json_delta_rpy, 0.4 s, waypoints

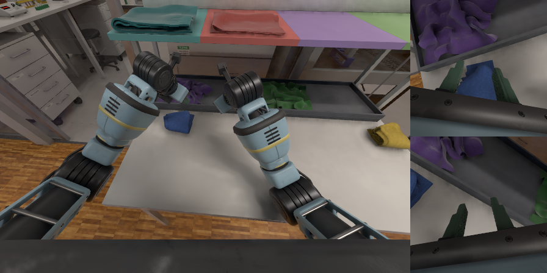R 653 -77 922, 71 6 -70, 48 -77 42, 42. L 669 94 925, 58 -15 -80, -53 -82 -23, 51. Base. Head 0 52. Camera 200 0 1275, 62 0 -78, 0 -100 0

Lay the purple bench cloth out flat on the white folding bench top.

{"right": {"position": {"x": 28.0, "y": 15.4, "z": -15.9}, "rotation": {"roll": 11.6, "pitch": 8.3, "yaw": -14.0}, "grip": 0.42}, "left": {"position": {"x": 32.8, "y": 3.3, "z": -15.0}, "rotation": {"roll": -6.8, "pitch": 3.2, "yaw": 12.0}, "grip": 0.51}, "base": {"forward": 0.1, "left": -0.1, "turn_left": 0.0}, "head": {"pan": 0.0, "tilt": -0.1}}
